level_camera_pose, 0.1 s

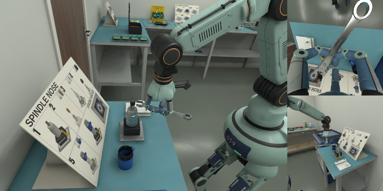R 88 407 527, 5 99 15, -34 16 -93, 9, tips 0 -23 133, 6 4 132, -6 4 132. Camera 553, 4 54 84, 100 -7 0
R522602382505599515466516407009t500500500i500500500m500500500

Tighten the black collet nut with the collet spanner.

R522602381506599515466516407000t500505497i496498497m503498498
